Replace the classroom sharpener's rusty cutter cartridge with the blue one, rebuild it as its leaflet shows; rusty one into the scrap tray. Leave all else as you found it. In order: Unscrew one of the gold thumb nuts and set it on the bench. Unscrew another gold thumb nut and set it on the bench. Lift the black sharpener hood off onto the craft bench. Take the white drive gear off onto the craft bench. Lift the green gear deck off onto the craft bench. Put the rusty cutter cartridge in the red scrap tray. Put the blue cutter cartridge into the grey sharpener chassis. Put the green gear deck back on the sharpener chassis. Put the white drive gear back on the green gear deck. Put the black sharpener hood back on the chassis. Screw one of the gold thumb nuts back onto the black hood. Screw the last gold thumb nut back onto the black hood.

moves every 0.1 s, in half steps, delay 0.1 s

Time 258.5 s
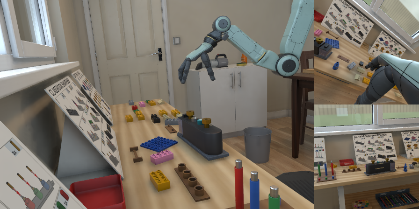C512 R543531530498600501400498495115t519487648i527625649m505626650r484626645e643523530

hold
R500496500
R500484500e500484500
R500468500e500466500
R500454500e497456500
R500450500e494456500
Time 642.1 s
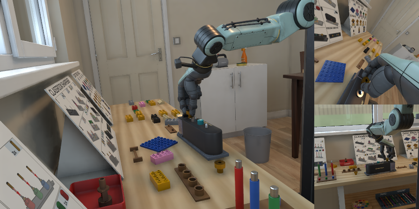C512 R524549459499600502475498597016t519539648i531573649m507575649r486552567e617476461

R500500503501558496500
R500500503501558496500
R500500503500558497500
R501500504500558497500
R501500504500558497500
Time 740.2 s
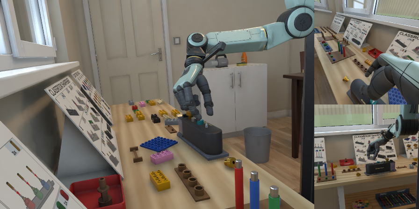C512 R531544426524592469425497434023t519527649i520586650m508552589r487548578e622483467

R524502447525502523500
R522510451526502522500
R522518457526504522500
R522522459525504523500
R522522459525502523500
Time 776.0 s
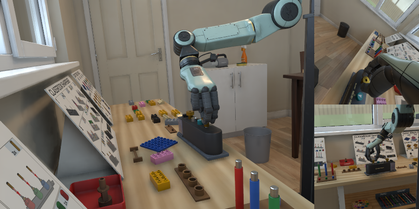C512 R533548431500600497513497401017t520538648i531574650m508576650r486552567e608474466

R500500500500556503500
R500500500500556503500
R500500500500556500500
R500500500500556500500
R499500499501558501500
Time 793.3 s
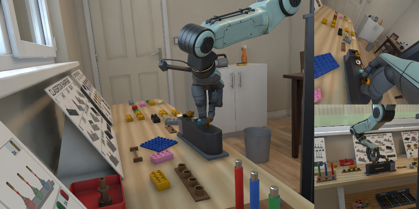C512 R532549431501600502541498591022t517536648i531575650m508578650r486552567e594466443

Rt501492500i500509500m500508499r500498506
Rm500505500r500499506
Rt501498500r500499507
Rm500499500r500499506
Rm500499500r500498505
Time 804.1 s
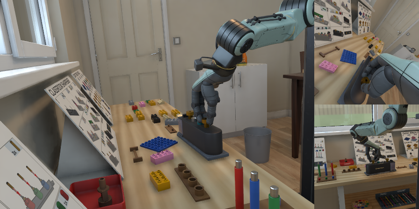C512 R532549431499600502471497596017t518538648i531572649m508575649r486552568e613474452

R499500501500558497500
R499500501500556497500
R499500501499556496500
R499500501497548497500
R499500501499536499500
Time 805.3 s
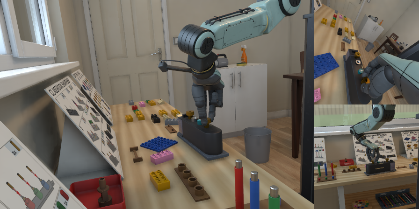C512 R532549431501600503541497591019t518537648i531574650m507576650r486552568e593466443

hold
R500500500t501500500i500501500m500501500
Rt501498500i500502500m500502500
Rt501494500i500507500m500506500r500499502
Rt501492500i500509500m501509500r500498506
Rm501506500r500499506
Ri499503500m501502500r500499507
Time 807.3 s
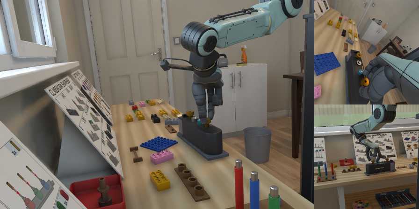C512 R532548432502600502530497595038t519527648i530584650m508585650r487548580e597468444

R501502499499416501500
R501500499501414501500
R500500500501414501500
R500502500499414501500
R500502500499416501500
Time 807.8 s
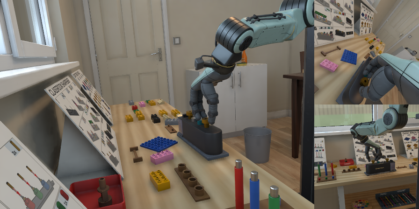C512 R532548431501600503455498589038t519527648i530584650m508585650r487548580e617475455

R501500501500420503500
R501500501497426503500
R500500500497434503500
R500500500499440501500
R500500500499446501500
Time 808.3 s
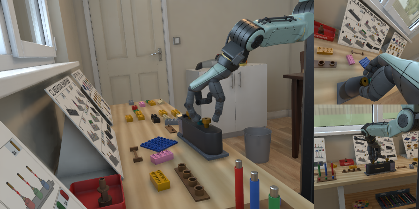C512 R532548431499600502407498536038t519527648i530584650m508585650r487548580e634477468

R500500500499450501500
R500500500499452501500
R500500500499454501500
R500500500497456500500
R500500500497458500500
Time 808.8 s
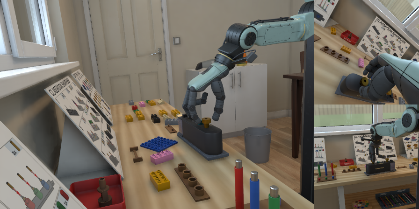C512 R532548430498600501401498488038t519527648i530584650m508585650r487548580e641477471

R499500501499458501500
R499500501500458500500
R499500499500456500500
R500500500500454500500
R500500500500454500500
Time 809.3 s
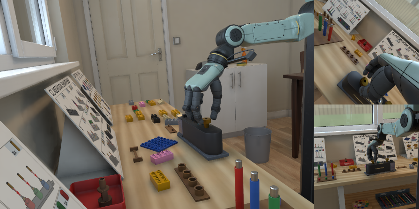C512 R532548430497600500414498449038t519527648i530584650m508585650r487548580e640477469

R500500500500452500500
R500500500500446500500
R499500501499440499500
R499500501500434497500
R499500501501428499500
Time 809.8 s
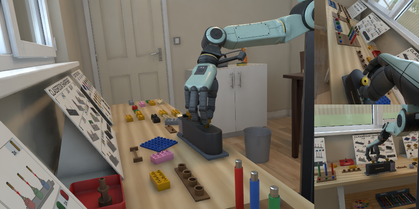C512 R533548430497600498449497414038t519527648i530584650m508585650r487548580e630477467

R500500500501422499500
R500500500500418497500
R500500500500416497500
R500500500501414499500
R500500500501412499500
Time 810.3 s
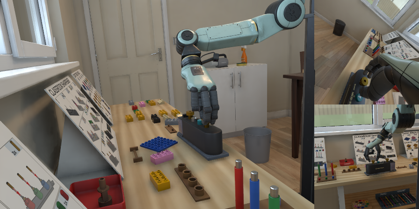C512 R533548430499600497520497402038t519527648i530584650m508585650r487548580e607474466

R500500500503414497500
R500498500503422497500
R500498500501436499500
R501500501501458499500
R500504503504480499500
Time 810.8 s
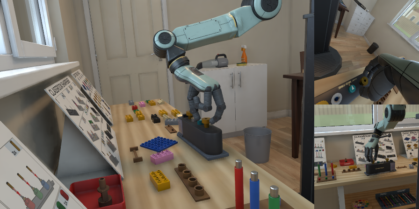C512 R533548431501600497582497442038t519527648i530584650m508585650r487548580e586465460

R500506503
R499504501
hold
hold
hold
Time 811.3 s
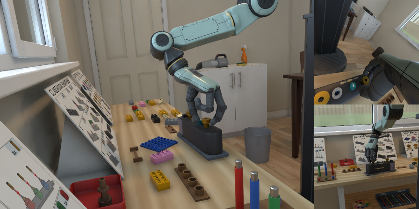C512 R533549431502600498586498450038t519527648i530584650m508585650r487548580e583463458

Rt500502500i500498500m500497500
Rt500504500i500496500m500495500
Rm500495500
Rt500503500i500496500m500495500
Rt500503500i500496500m500495500
Ri500496500m500495500
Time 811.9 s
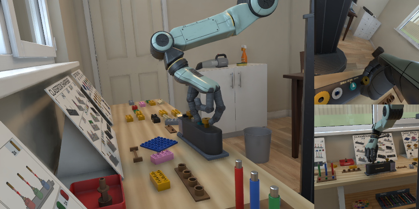C512 R533549431502600498586498450028t520532648i530579650m508578650r487548580e583463458

Rt500503500i500496500m500500499
Rt500503500i500496500m500501499
Rt500503501i500501500m500501500
Rt500503501
Rt500501500i500497500
Rt500507497i499492498m500496498r500500498
Rt501513495i499490497m500492497r500500496
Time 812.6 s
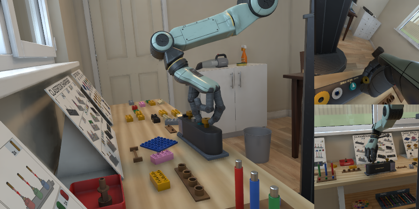C512 R533549431502600498586498450022t520536649i531577650m508579650r487548580e583463458

Rt501516495i499489497m500492497
Rr500500496
Rr500500497
Rt502516495i498490497m499492497r500500497
R500500500499510501500t502517495r500501497
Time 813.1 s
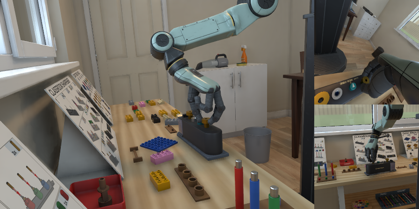C512 R533549431502600498586498449019t520538648i532575650m508577649r487548574e583464458

R499500501499522501500r500501497
R501498501500538500500t502518494r500501497
R501500501500550500500t503519494i498488496m500492497r500501497
R500500500500556500500t504520493m500491497
R500500500500556500500t505522493i497487496r500501498
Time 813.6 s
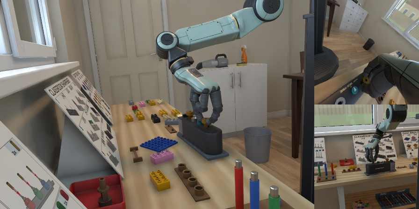C512 R533549431501600498566498425017t518538648i532574650m507576649r487550569e590467462

R501500499499556501500r500502499
R501500499499558501500
R500500500500558500500m500491496
R500500500501556501500
R501500499500556503500
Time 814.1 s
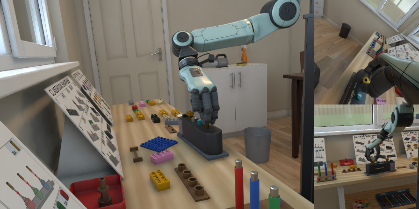C512 R533549431501600497516497401017t519538648i531575650m508575649r487552567e605473466

R501500499500556503500
R500500500500556500500
R500500500500556500500
R501500499500556503500
R501500499500558503500
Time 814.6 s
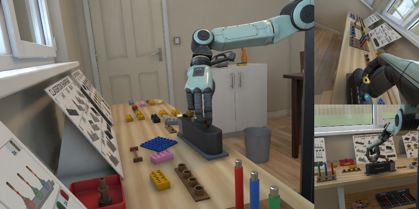C512 R533549431499600498463498407017t519538648i531574650m508575649r487552567e623477467

R501500499501558501500
R500500497501556501500
R499500499500552500500
R499500499499550501500
R499500499500548503500
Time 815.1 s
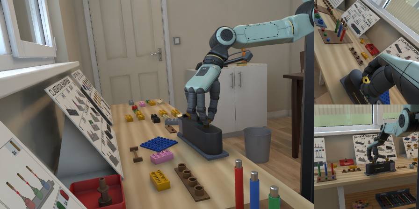C512 R533549430498600499421498439017t519538648i531574650m508575649r487552567e637477468

R499500499501544501500t504523492m500493497
R499500499500542500500
R499500499500542500500
R499500499500542500500
R499500499500542500500
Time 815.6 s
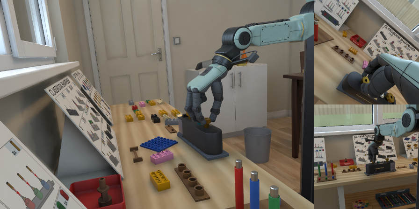C512 R533549430497600500403497476017t519538648i531574650m508575649r487552567e642477470

R497500500501544499500
R497500500501548499500
R497500500503552500500
R497500500501554499500
R497500500501556499500
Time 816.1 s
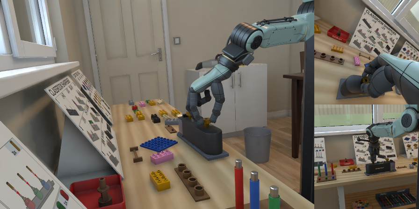C512 R533549430497600501402497521017t519538648i531574650m508575649r487552567e639477470

R496500499501558499500
R496500499501558499500
R497500500501558499500t506523492i498488495
R497500500501558499500
R497500500500558497500
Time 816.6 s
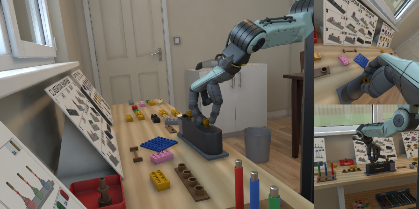C512 R532549430498600502428497569017t518538648i531573650m508575649r487552567e628477463

R497500500500558497500
R497500500500558497500
R497500500501558496500
R497500500501558496500
R497500500501558499500t507523492m500492498
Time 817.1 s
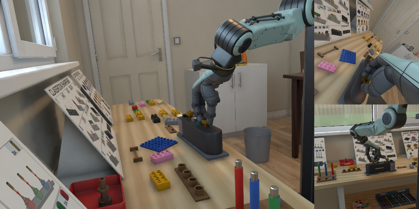C512 R532549431499600502474498597017t518538648i531573649m508576649r487552567e614474453

R497500503500558497500
R497500503500558497500
R499500501500558497500
R497500503500550497500
R497500503500538497500
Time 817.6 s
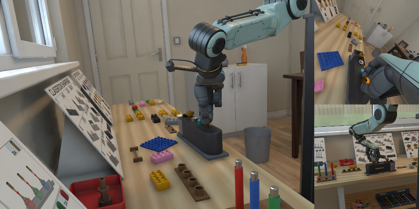C512 R532549431500600502527498596017t519539648i531574649m508576649r487552567e599468445

R499500501500524497500
hold
R499500501499502499500t508522492i497487496m500492497
hold
Rt507521493
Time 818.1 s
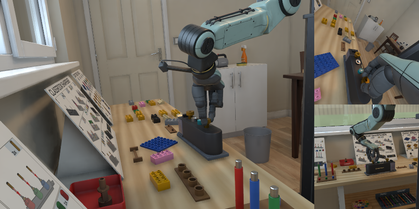C512 R532549431501600502541497591017t520539648i531574650m508576649r487552567e593466443

Rt503510497i499493498m500496499
Rt499500500i500499500m500500501
Rt499500500i501500500m500501500
Rt499500500i500501500
R499500501t500500499m500501499
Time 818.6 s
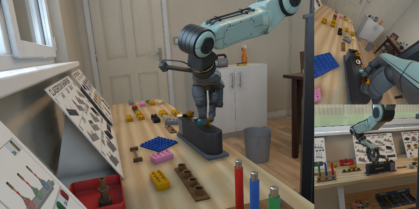C512 R532549431501600502541497591020t519537648i531576650m508577650r487552567e593466443

Rt501499500i500501500m500502500
Rt501495500i500506499m500505500r500499501
Rt501491500i500508499m501508500r500498505
Rt500493500i500507500r500497508
Rt500496501m500502501r500497508
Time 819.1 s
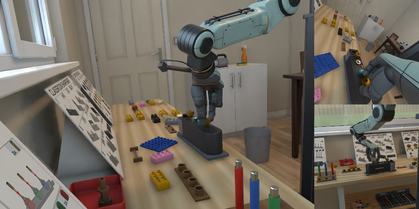C512 R532549431501600502541498591035t519530648i531583649m508584649r487550571e593466443

Rr500499506
Rm500499500r500500504
hold
hold
R501496501
R504494501500498500500
